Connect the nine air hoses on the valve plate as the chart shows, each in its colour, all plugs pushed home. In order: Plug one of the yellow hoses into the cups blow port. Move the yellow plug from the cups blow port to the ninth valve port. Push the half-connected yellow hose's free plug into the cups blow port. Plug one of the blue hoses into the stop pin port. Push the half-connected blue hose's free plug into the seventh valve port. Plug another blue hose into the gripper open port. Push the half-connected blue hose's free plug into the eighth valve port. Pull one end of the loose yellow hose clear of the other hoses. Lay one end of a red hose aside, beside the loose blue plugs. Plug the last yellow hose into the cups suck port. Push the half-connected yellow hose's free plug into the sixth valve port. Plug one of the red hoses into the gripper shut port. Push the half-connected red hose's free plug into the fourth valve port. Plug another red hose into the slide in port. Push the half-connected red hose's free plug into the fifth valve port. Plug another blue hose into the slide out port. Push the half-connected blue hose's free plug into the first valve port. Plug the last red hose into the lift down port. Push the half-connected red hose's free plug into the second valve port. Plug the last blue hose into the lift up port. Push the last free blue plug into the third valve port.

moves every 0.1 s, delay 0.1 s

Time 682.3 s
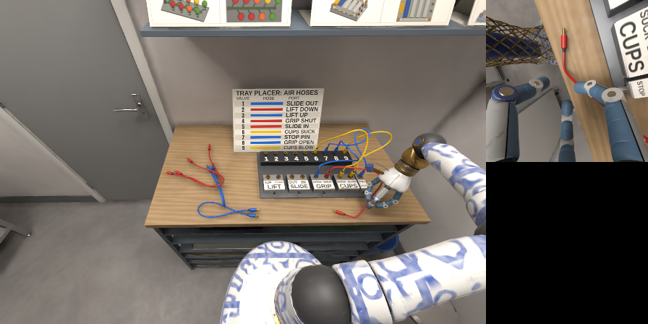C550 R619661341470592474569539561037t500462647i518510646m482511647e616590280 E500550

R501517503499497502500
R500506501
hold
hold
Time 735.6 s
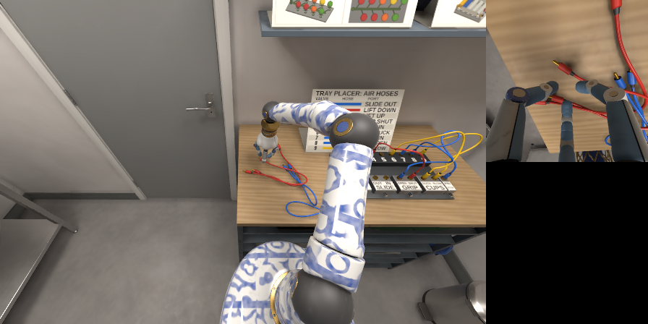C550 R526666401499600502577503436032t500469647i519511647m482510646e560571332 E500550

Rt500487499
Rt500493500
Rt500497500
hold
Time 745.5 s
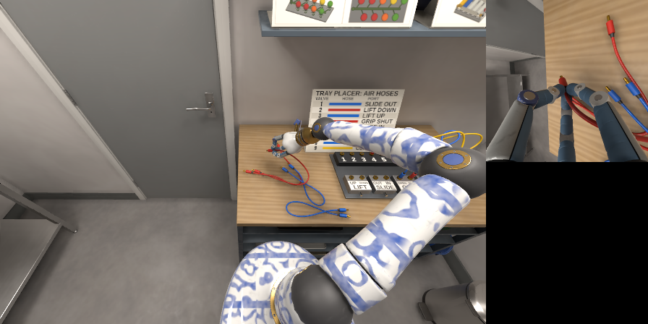C550 R538648396456583535567556452004t500488647i509503648m492504647e595568303 E500550

R509469491494496493500
R506479494496497495500
R503489497
hold
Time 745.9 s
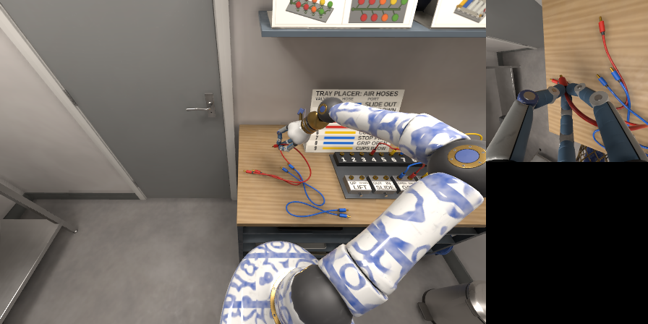C550 R541638393461587529573549452004t500488647i509503648m492504647e592562301 E500550

hold
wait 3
R500501500
hold
hold
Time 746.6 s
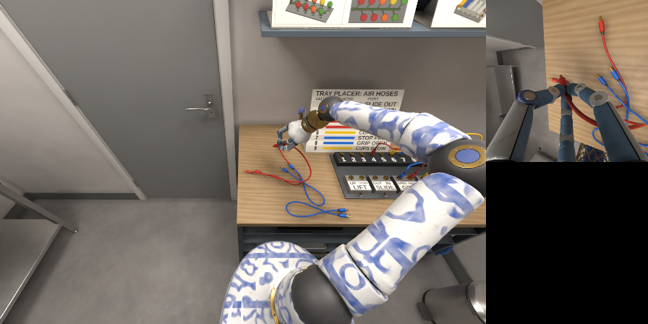C550 R541638393461587528573549452004t500488647i509503648m492504647e592562301 E500550

hold
R501482496499497499500
R501464493499494498500e498492491
R501456490499493498500
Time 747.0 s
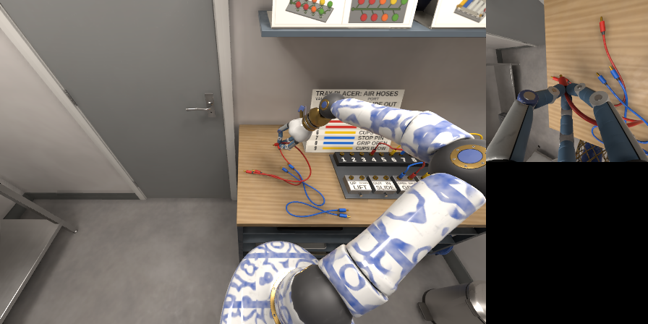C550 R542631392461588526576547455004t500488647i509503648m492504647e592560299 E500550

R501457490498493499500
R502458491498493499500
R503458491499492499500e496493495
R503459490499492499500e497495496
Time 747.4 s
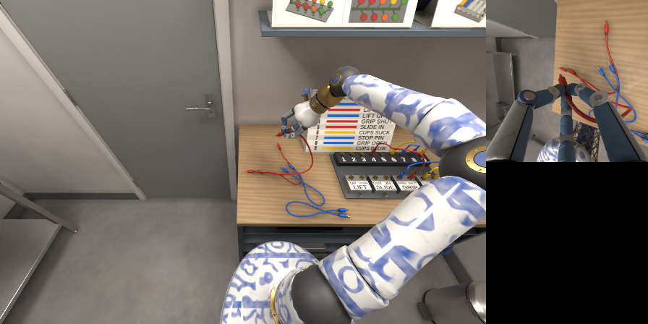C550 R542613388460589521581545462004t500488647i509503648m492504647e590556295 E500550

R503459489499492499500e496495497
R503459488499492499500
R503459488499492500500
R503459489499492501500
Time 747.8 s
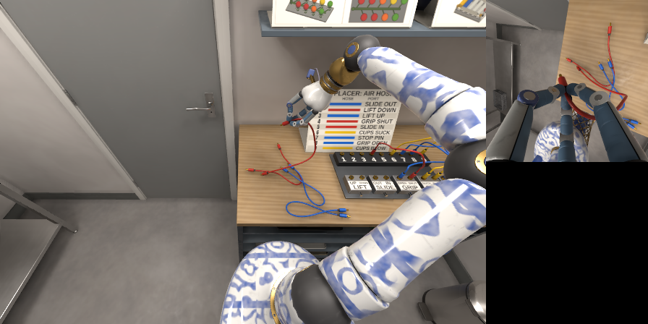C550 R544596383459590516585544471004t500488647i509503648m492504647e587553293 E500550

R504459489499491501500e494497504
R504458488499491500500e494498505
R504460488500492500500e493498506
R502467490500493501500e493498506
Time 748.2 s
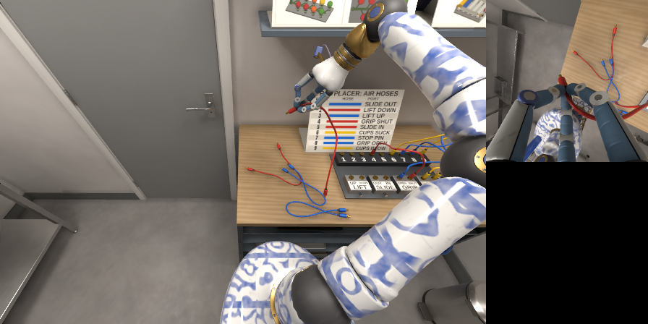C550 R545579378457589511588545482004t500488647i509503648m492504647e585551294 E500550

R501477493499495501500
R501488497
hold
R500500500500499500500
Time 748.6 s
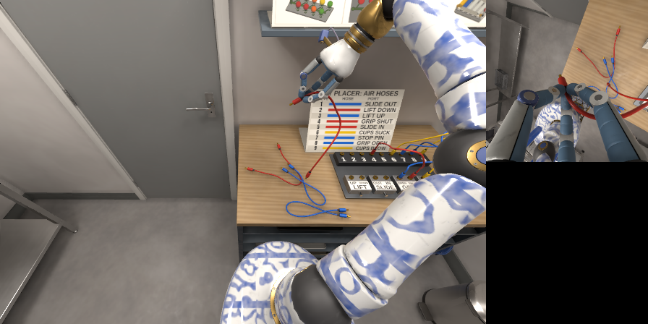C550 R545573376456589509588545485004t500488647i509503648m492504647e583551296 E500550

R500500500
hold
hold
hold
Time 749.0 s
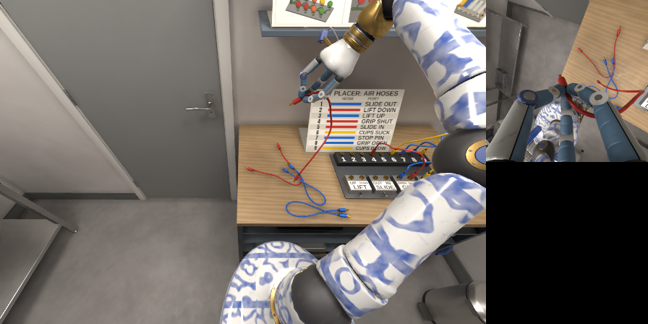C550 R545573376455589509588545486004t500488647i509503648m492504647e583551296 E500550

hold
hold
hold
hold
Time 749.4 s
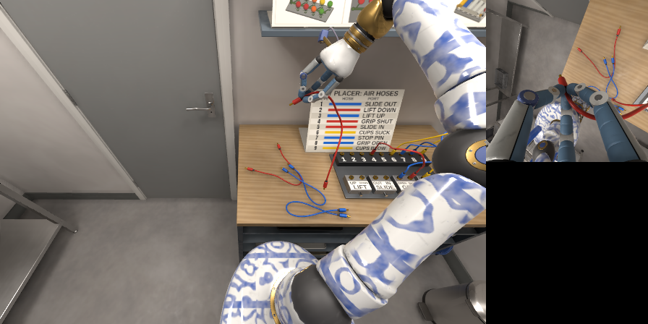C550 R545573376455589509588545486004t500488647i509503648m492504647e583551296 E500550

hold
hold
hold
hold
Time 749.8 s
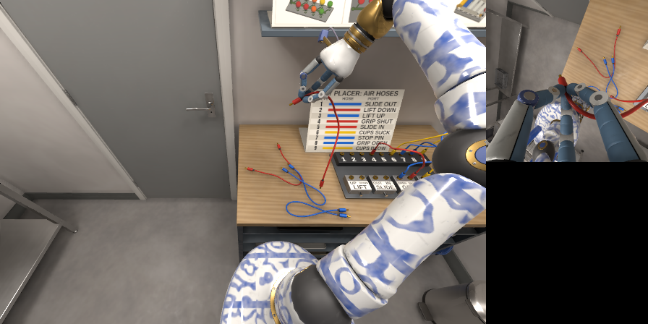C550 R545573376455589509588545486004t500488647i509503648m492504647e583551296 E500550

hold
hold
hold
hold
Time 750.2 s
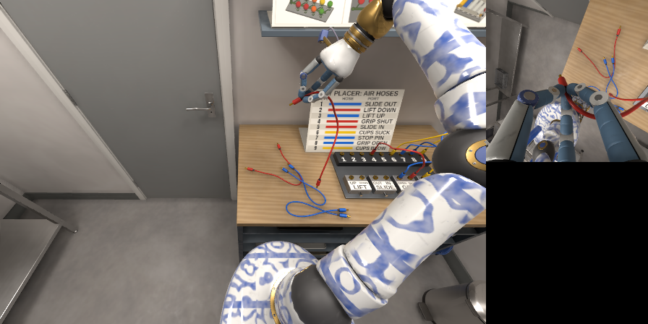C550 R545573376455589509588545486004t500488647i509503648m492504647e583551296 E500550

hold
hold
hold
hold
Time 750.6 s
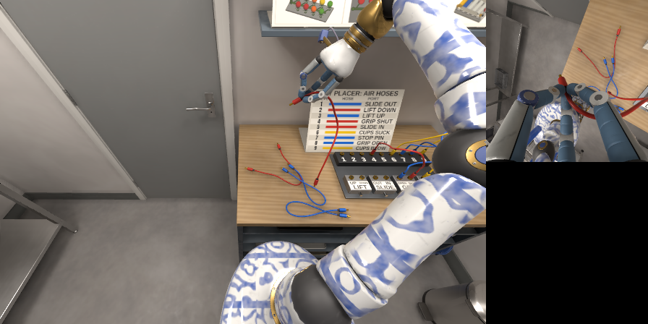C550 R545573376455589509588545486004t500488647i509503648m492504647e583551296 E500550

hold
hold
hold
hold
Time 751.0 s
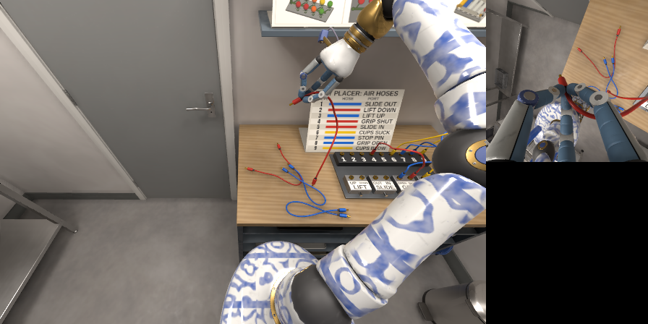C550 R545573376455589509588545486004t500488647i509503648m492504647e583551296 E500550

hold
hold
hold
hold
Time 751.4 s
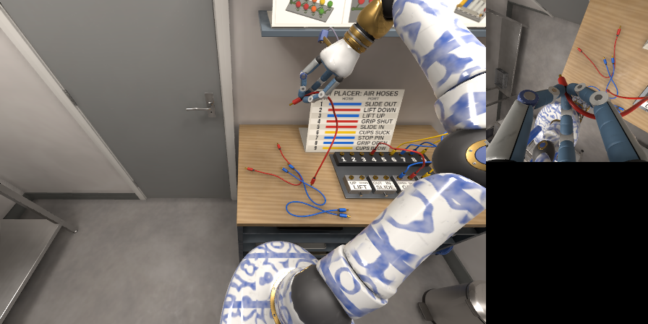C550 R545573376455589509588545486004t500488647i509503648m492504647e583551296 E500550

hold
hold
hold
hold
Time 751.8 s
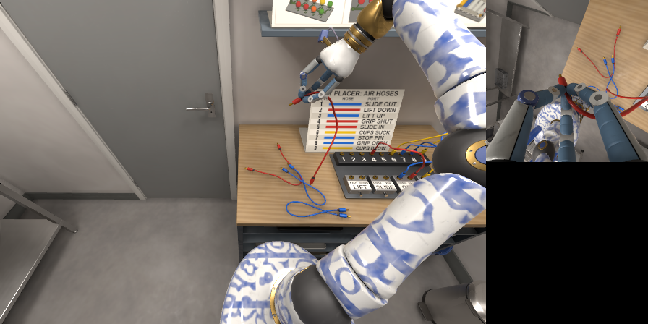C550 R545573376455589509588545486004t500488647i509503648m492504647e583551296 E500550

hold
hold
hold
hold
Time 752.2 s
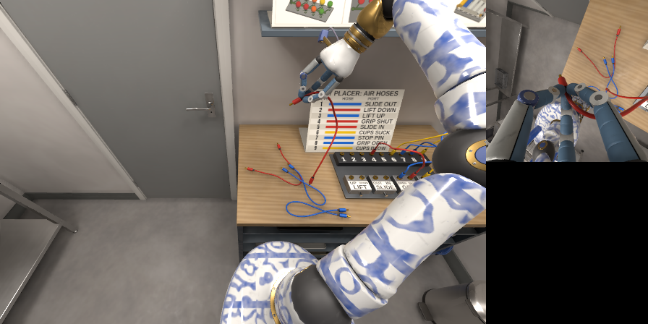C550 R545573376455589509588545486004t500488647i509503648m492504647e583551296 E500550

hold
hold
hold
hold
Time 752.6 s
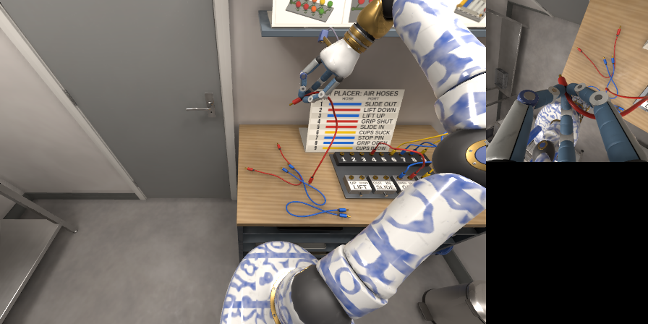C550 R545573376455589509588545486004t500488647i509503648m492504647e583551296 E500550

hold
hold
R501500498
R505501491500499499500
R509503482500498499500
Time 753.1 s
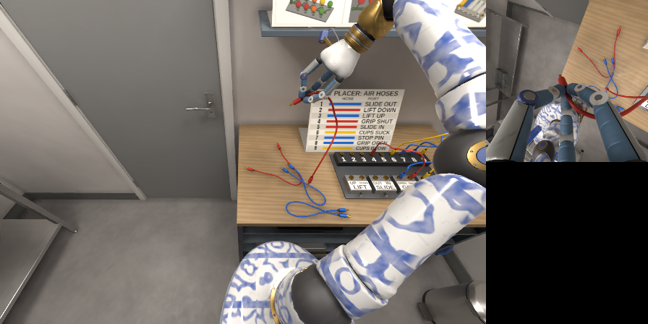C550 R546573375456589509588545486004t500488647i509503648m492504647e584550294 E500550

R512503477500498499500
R513503476499497499500
R512503476499497498500e510499479
R511503476499497498500
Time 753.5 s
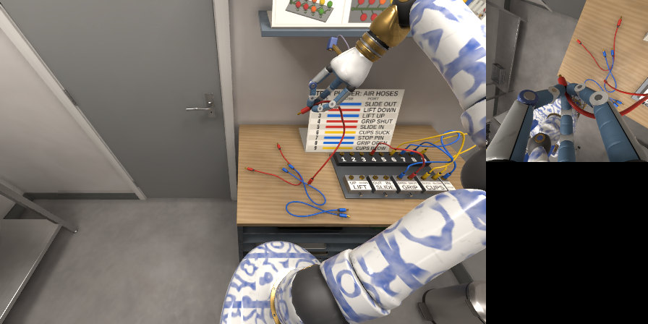C550 R551575365457590507590543489004t500488647i509503648m492504647e588549284 E500550

R509502480
R505501486499498499500
R502500493
hold
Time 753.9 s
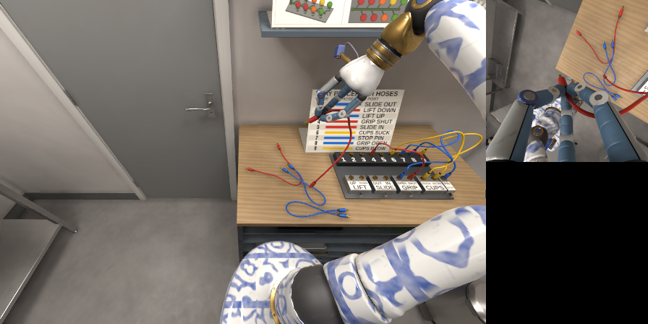C550 R554576359458591505590542491004t500488647i509503648m492504647e589549279 E500550

hold
hold
B500499500
B500494500
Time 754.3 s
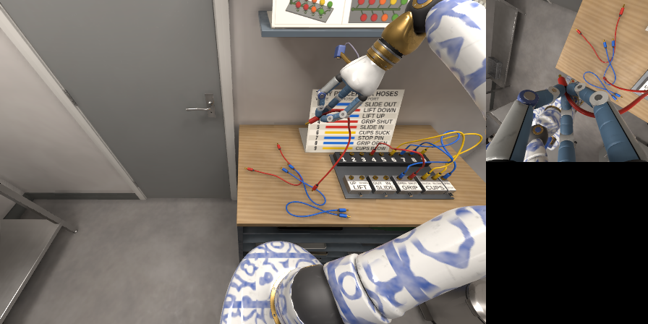C550 R554576359458591505590542491004t500488647i509503648m492504647e589549279 E500550

B500487500
B500479499
B500472499
B500466499
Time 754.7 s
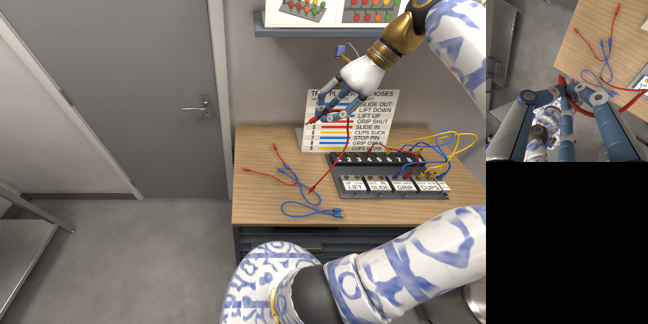C550 R554576359459591505590542491004t500488647i509503648m492504647e589549279 E500550

B499461499
B499456498
B500452498
B500448498
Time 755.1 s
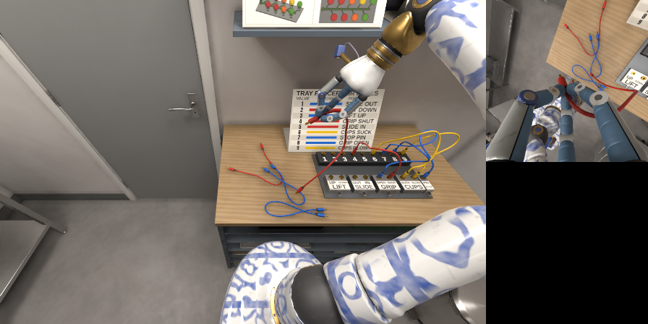C550 R554575359459591505590542491004t500488647i509503648m492504647e589549279 E500550

B499445498
B499445498
B500445498
B500447498
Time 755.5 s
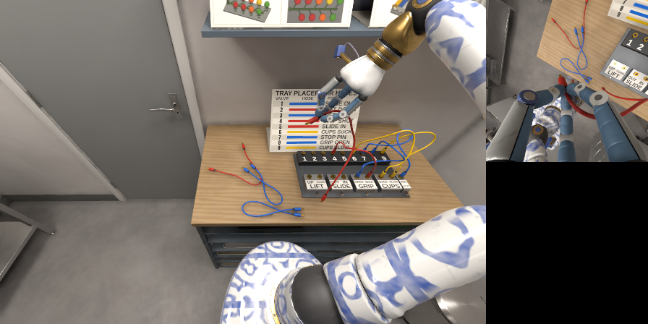C550 R554575359458591505590542491004t500488647i509503648m492504647e589549279 E500550

B499449499
B499453499
B500456498
B500462498
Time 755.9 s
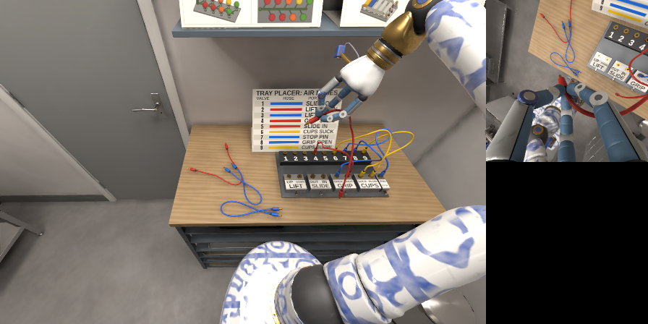C550 R554576359458591505590542491004t500488647i509503648m492504647e589549279 E500550

B500468499
B500474499
B500481499
B500488500
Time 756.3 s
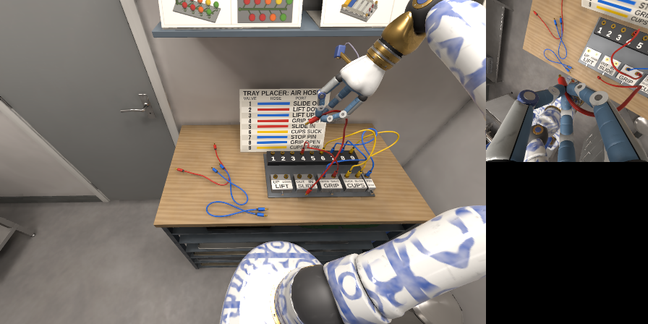C550 R554576359458591505590542491004t500488647i509503648m492504647e589549279 E500550

hold
hold
hold
hold
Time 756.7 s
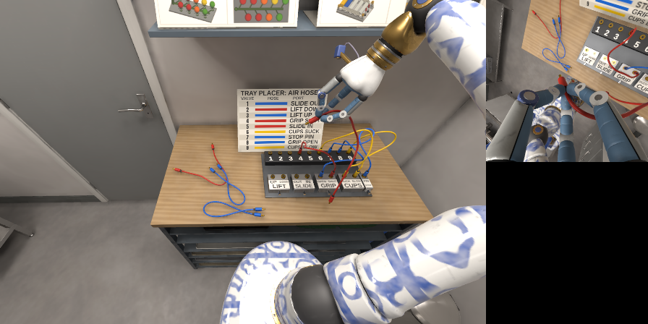C550 R554576359458591505590542491004t500488647i509503648m492504647e589549279 E500550

hold
hold
hold
hold
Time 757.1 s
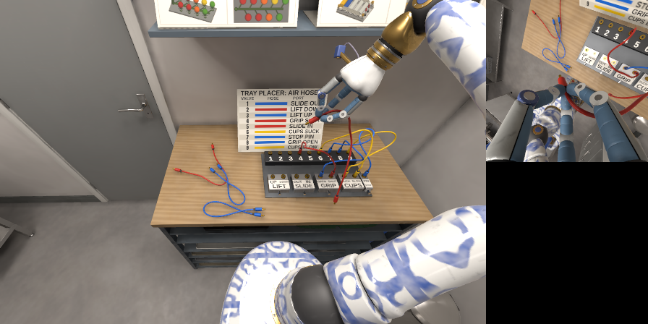C550 R554576359458591505590542491004t500488647i509503648m492504647e589549279 E500550

hold
hold
hold
hold
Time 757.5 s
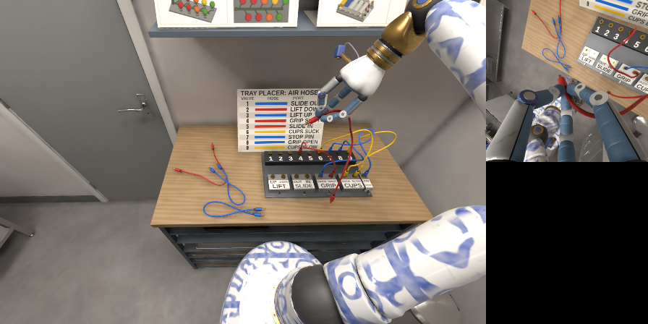C550 R554576359458591505590542491004t500488647i509503648m492504647e589549279 E500550

hold
hold
hold
hold
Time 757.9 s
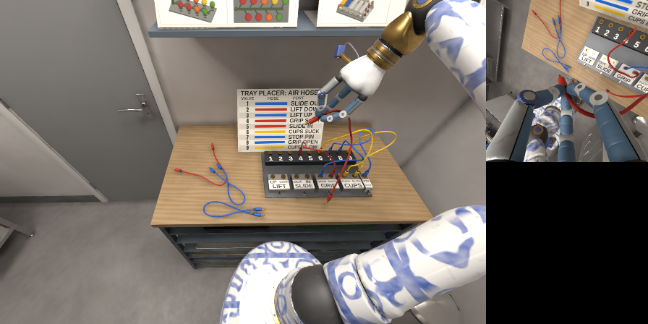C550 R554576359458591505590542491004t500488647i509503648m492504647e589549279 E500550

hold
hold
hold
hold
